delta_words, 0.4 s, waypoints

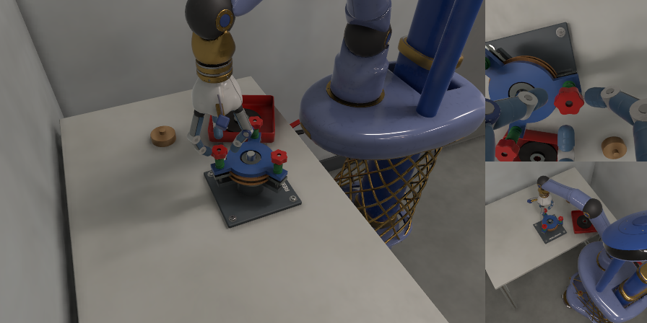R -50 484 564, 0 100 0, -93 0 36, 42, tips 0 -29 146, 26 14 146, -25 14 146. Camera 647, -1 69 73, 100 1 0

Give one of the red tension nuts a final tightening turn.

R left 4 down 19 ccw 3 close 29t500510500i487493500m509495500
